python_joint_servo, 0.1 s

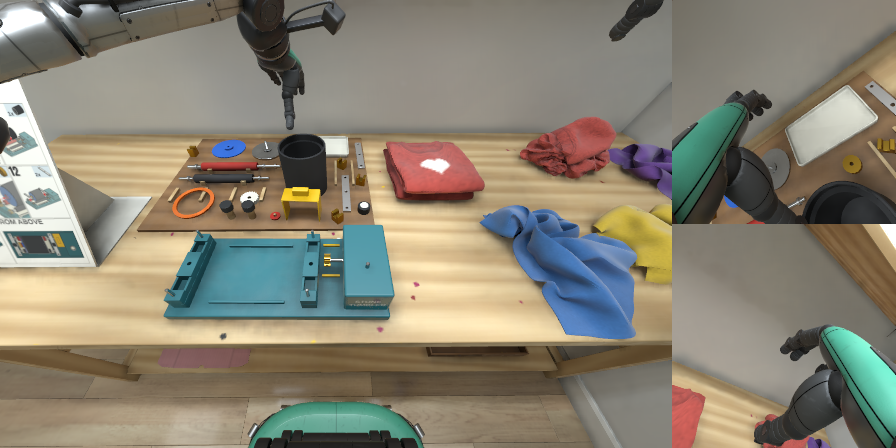R joints 86 61 -24 116 48 -92 38, 572 -326 351, 50 -9 -86, 85 -15 50, 86, tips 15 -4 125, 24 97 126, 6 97 126, -10 40 66, -21 39 59. L joints 120 25 -96 71 75 -68 49, 712 90 154, 2 1 -100, -100 1 -2, 96, tips 15 37 106, 21 -130 107, 4 -130 108, -13 -131 105, -30 -123 86. Torso joints 142. Base. Head 0 34. Camera 202 0 372, 65 0 -76, 0 -100 0
right.servo_j([1.496, 1.062, -0.419, 2.017, 0.836, -1.598, 0.657])
right.gripper.move(0.086)
right.move_thumb(0.015, -0.004, 0.125)
right.move_index(0.024, 0.097, 0.126)
right.move_middle(0.006, 0.097, 0.126)
right.move_ring(-0.010, 0.040, 0.066)
right.move_little(-0.021, 0.039, 0.059)
left.servo_j([2.100, 0.435, -1.683, 1.233, 1.302, -1.191, 0.861])
left.gripper.move(0.096)
left.move_thumb(0.015, 0.037, 0.106)
left.move_index(0.021, -0.130, 0.107)
left.move_middle(0.004, -0.130, 0.108)
left.move_ring(-0.013, -0.131, 0.105)
left.move_little(-0.030, -0.123, 0.086)
torso.move(0.142)
base.move(0.000, 0.000, 0.000)
head.move(0.002, 0.600)

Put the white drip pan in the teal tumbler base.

right.servo_j([1.496, 1.063, -0.418, 2.020, 0.837, -1.599, 0.658])
left.servo_j([2.101, 0.437, -1.683, 1.237, 1.301, -1.192, 0.863])
left.move_little(-0.031, -0.125, 0.083)
base.move(0.026, -0.015, 0.002)
